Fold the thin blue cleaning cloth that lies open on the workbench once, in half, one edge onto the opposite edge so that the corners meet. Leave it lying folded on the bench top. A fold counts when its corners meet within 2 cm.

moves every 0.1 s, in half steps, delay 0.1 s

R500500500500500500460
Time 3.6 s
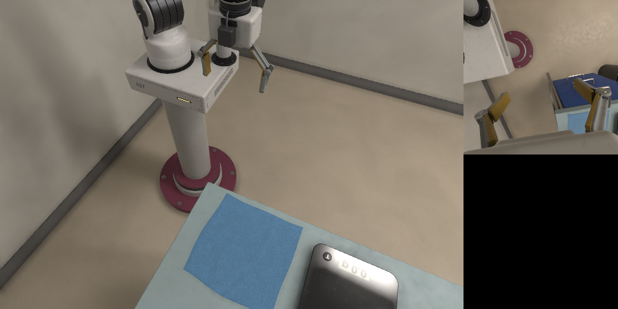C555 R503607382500600500590500456144

R499504486500504500460
R498510462500510500460
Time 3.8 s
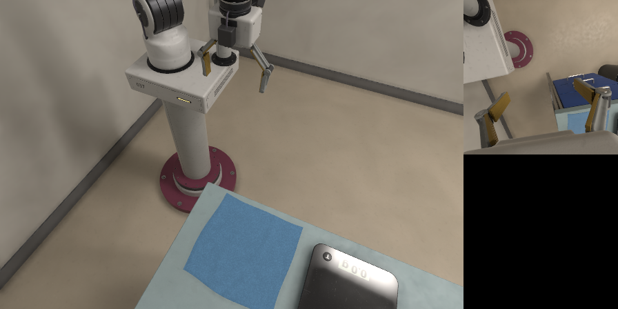C555 R503607382500600500590500456144

R495520429500518500500
R492530400500526500460
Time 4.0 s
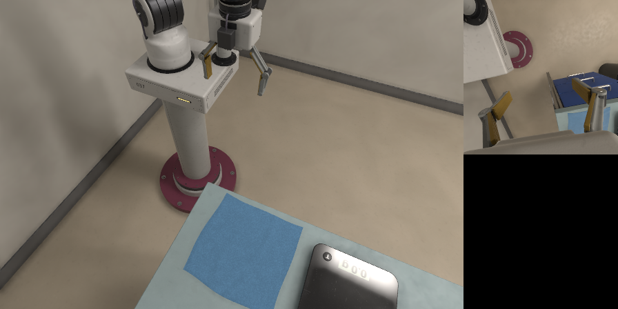C555 R503608378500600500588500452114

R491538379500534500460
R489542369500538500460
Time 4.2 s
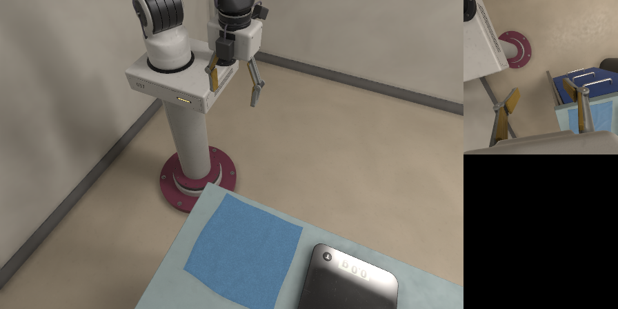C555 R503611370500600501584500446100

R489546364498540501460
R489550364498542501460
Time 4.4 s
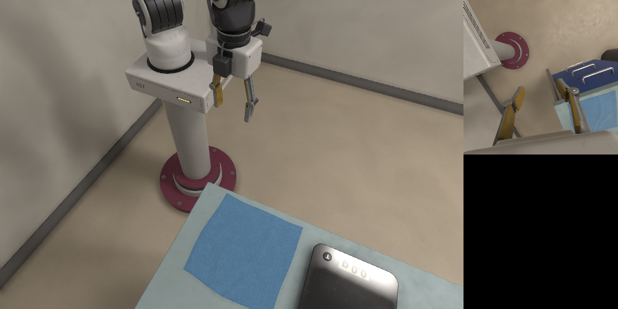C555 R502614360500600501578501437060

R490554366498544501461
R490556371498546501500
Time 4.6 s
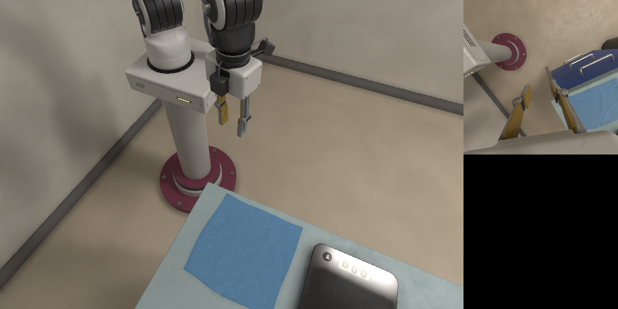C555 R501618350500600501571501429022

R490558377498548501500
R490560383496548500500
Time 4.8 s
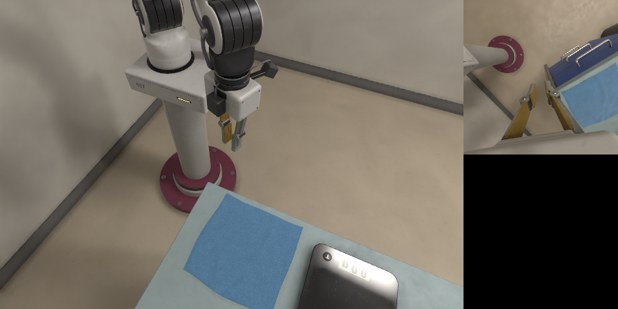C555 R500622340500600502561501421021

R491562392496550500500
R493562402496550500500
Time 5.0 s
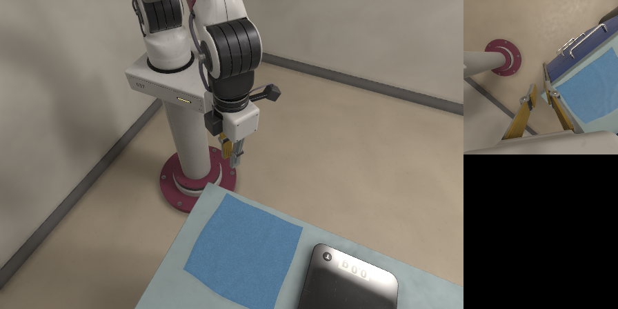C555 R500625334500600501554501416021

R493556417498544501500
R495548438498536501500
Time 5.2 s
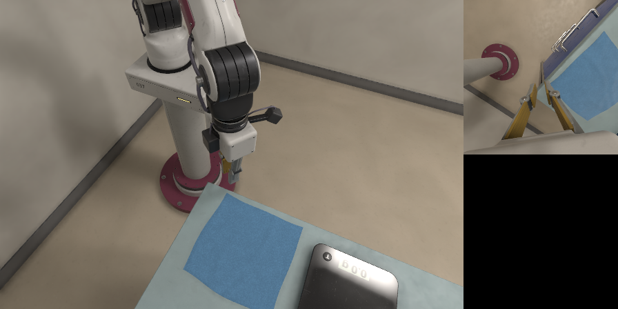C555 R499630326500600501542501409021

R496534458498526501500
hold
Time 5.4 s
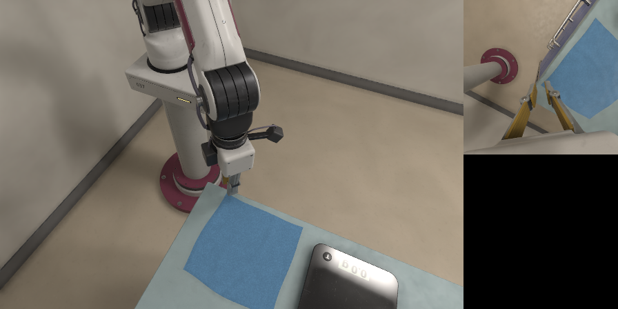C555 R499634321500600501534501406021

hold
hold
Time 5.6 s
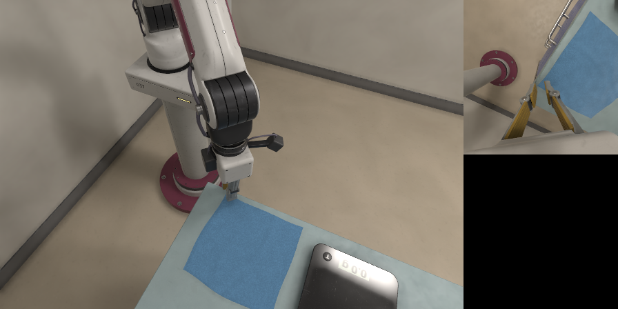C555 R499635320500600500530500404021

hold
hold
R500502500
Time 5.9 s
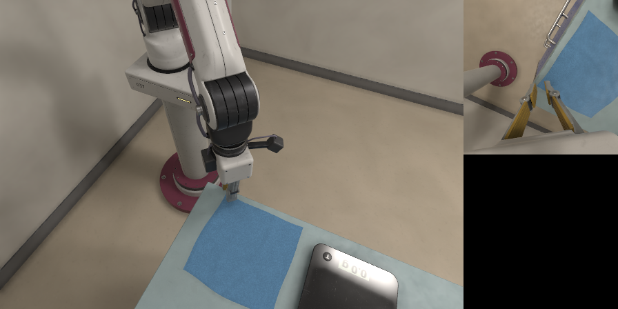C555 R499635319500600500529500404021

R499504498
R499508498
R497510497500502500500
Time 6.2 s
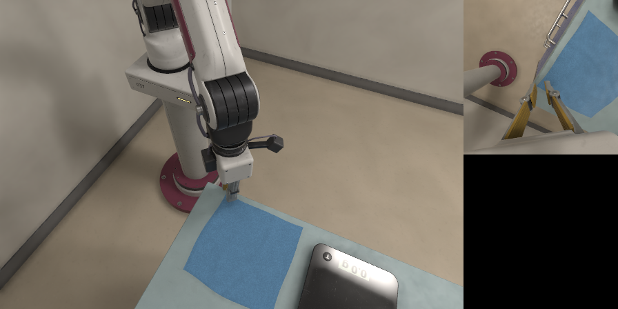C555 R499636319500600500529500404021

R497512497
R497512497
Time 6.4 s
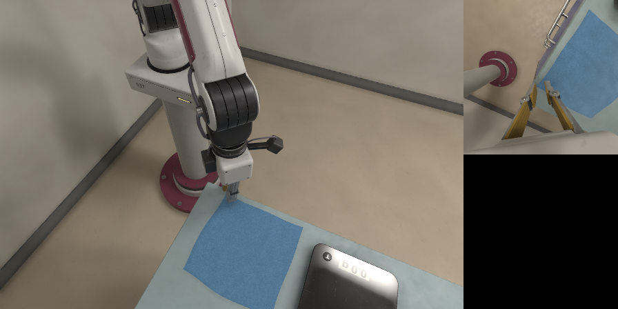C555 R499636319500600500529500404021

R499512496
R499514498
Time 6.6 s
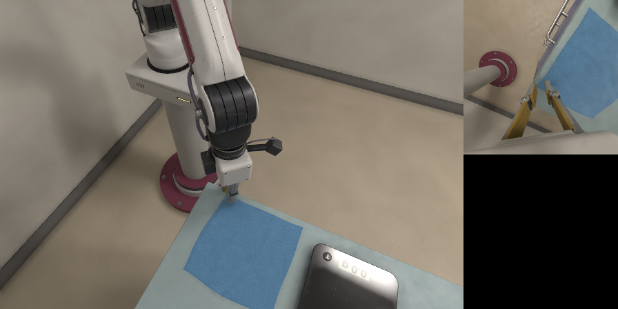C555 R498637319500600500528500404021

R499514498
R500516500
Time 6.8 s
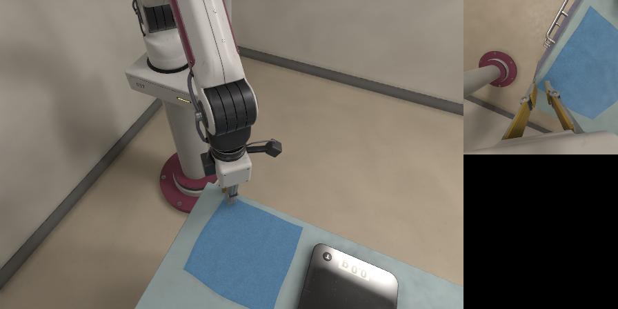C555 R498638319500600500528500404021

R500516500
R500516500
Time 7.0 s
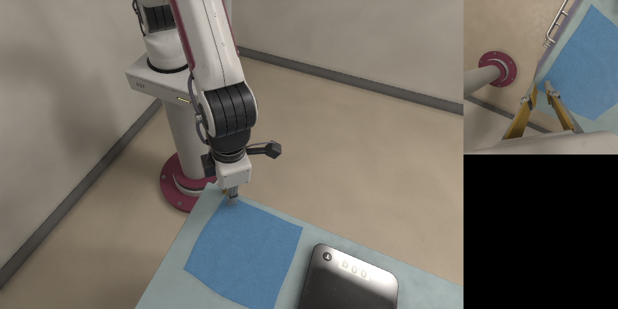C555 R498640319500600500528500404021

R500500500
hold
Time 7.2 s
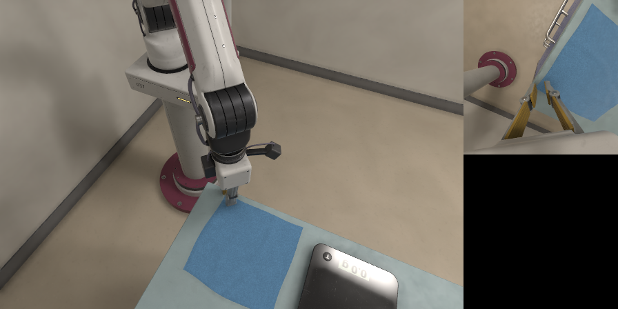C555 R498640319500600500528500404021

hold
hold
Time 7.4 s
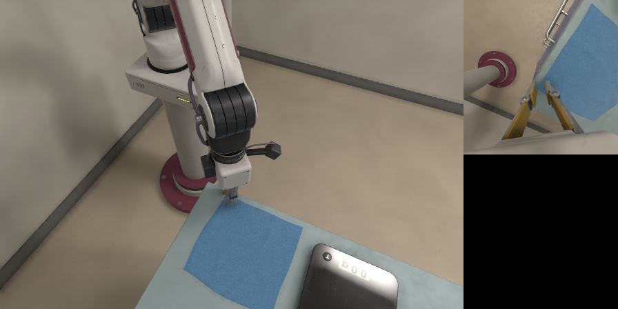C555 R498640319500600500528500404021

hold
hold
R501504502
R501506502
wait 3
R500506500502500499490
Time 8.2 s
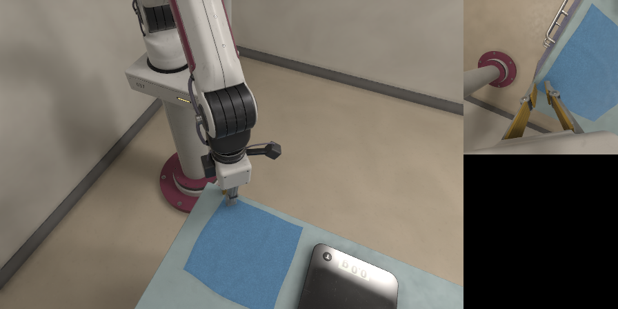C555 R498640319500600500528500404021

R500508500502500499490
R500508500502500499490
R501510502500500500500
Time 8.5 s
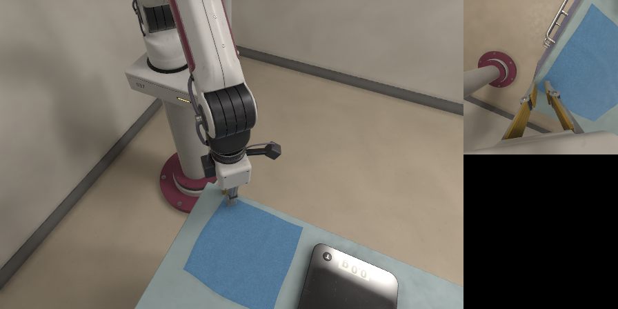C555 R498640319500600500528500404020

R499508503500500500495
R499508503500500500495
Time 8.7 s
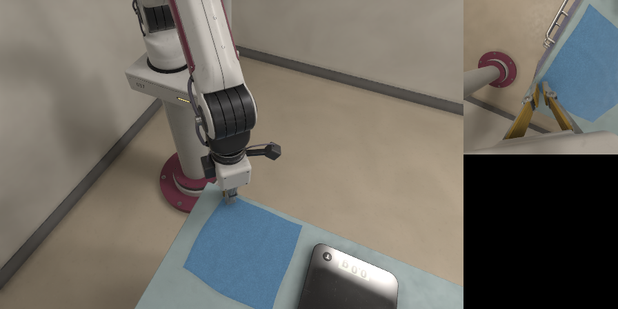C555 R498640319500600500528500404011

R499508503500500500495
hold
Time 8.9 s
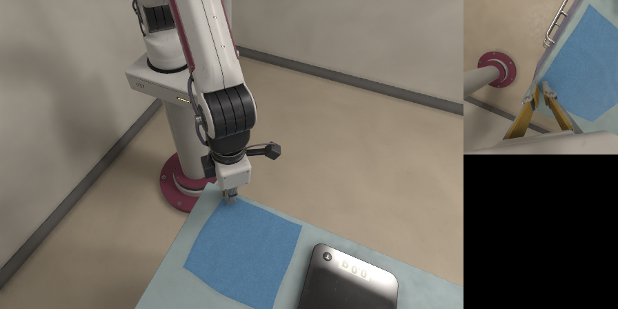C555 R498640319500600499528499404011

hold
hold
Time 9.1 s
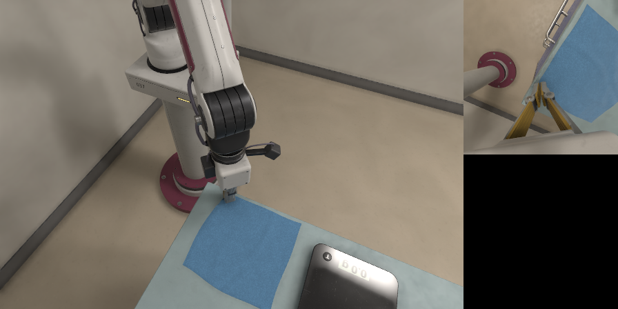C555 R498640319500600499528499404003

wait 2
R500492496
R503478490500502500500
R504468483497516499500
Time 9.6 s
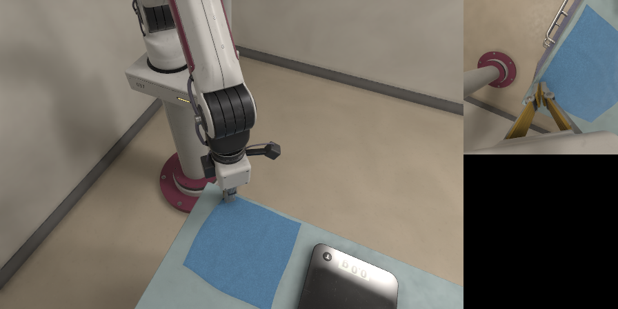C555 R498640318500600500528499404003

R506464478495530498500
R509470473492542497500
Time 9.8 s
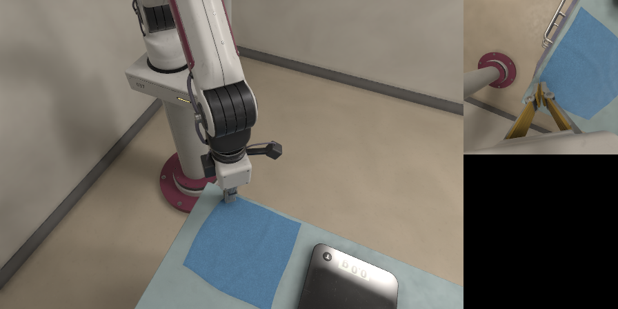C555 R499637317500600499525499403003

R509474468491546495500
R508480465491548493500
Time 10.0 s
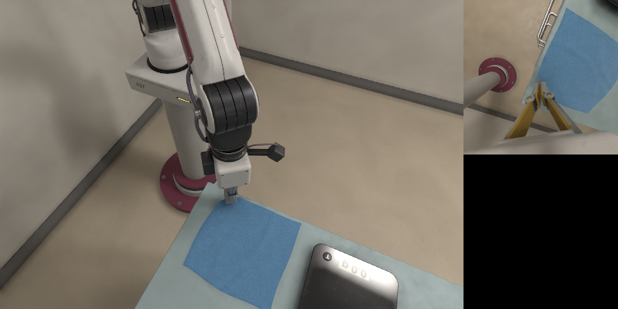C555 R499635315501600496511496401003

R506482461491550493500
R505486457488550492500
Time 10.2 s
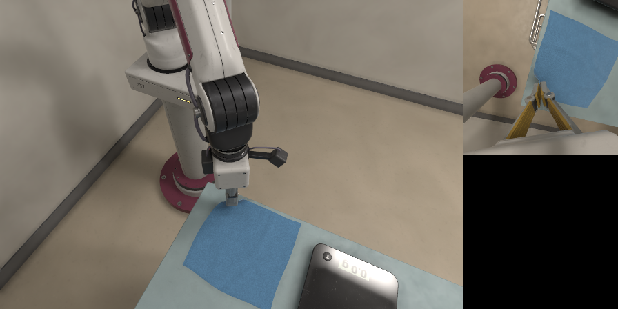C555 R500634313502600494502494400003

R504490455490550491500
R501492454492548490500
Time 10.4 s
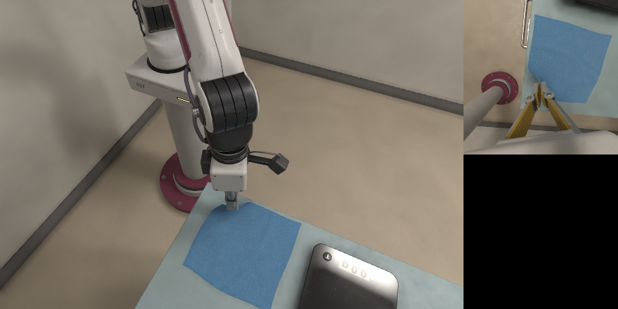C555 R500633310503600491488492401003

R498492451495548487500
R496494452499548486500
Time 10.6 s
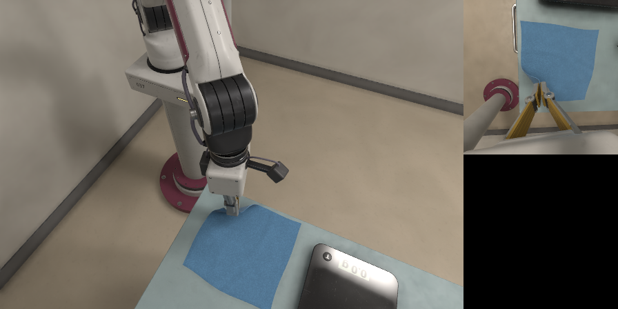C555 R500632306505599489476490403003

R493494449502548482500
R491498450503546480500
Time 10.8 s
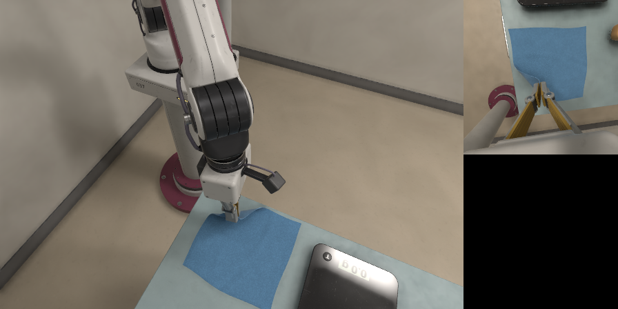C555 R500631302508599488460492409003

R486498449504546477500
R483498451506544476500
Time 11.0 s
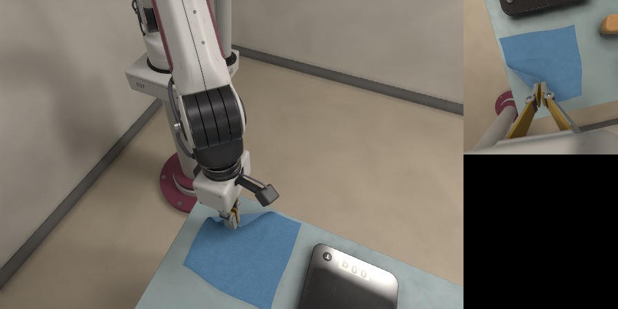C555 R499631298512599488449495414003

R479500452505544474500
R475500454504544473500
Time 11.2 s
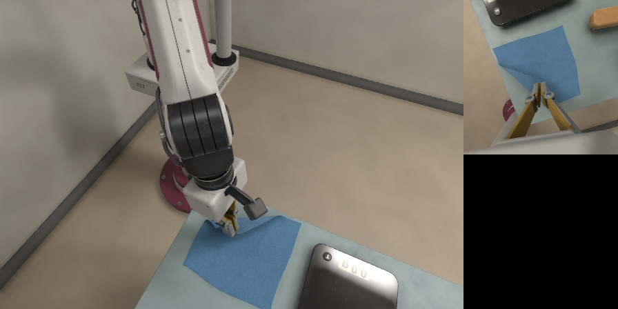C555 R498631295515598488442499419003

R472502455503542471500
R467502459503542469500
